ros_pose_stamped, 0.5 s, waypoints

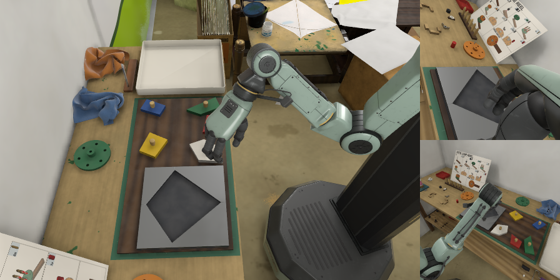R 505 -129 165, 0 1 -100, 91 42 1, 52, tips 19 21 149, 30 92 150, 8 92 150, -13 48 80. Camera 695 332 876, -17 -57 -80, -96 29 0
pose: {position: {x: 0.5047, y: -0.1293, z: 0.1650}, orientation: {x: -0.541, y: -0.841, z: -0.005, w: 0.000}}
gripper: {position: 0.0520}
thumb: {thumb_x: 0.0195, thumb_y: 0.0206, thumb_z: 0.1488}
index: {index_x: 0.0305, index_y: 0.0917, index_z: 0.1499}
middle: {middle_x: 0.0079, middle_y: 0.0917, middle_z: 0.1498}
ring: {ring_x: -0.0131, ring_y: 0.0482, ring_z: 0.0799}

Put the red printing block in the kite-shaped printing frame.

pose: {position: {x: 0.4806, y: -0.3094, z: 0.0875}, orientation: {x: -0.438, y: -0.899, z: -0.002, w: 0.000}}
gripper: {position: 0.0523}
thumb: {thumb_x: 0.0197, thumb_y: 0.0205, thumb_z: 0.1488}
index: {index_x: 0.0309, index_y: 0.0921, index_z: 0.1500}
middle: {middle_x: 0.0078, middle_y: 0.0919, middle_z: 0.1499}
ring: {ring_x: -0.0136, ring_y: 0.0482, ring_z: 0.0800}
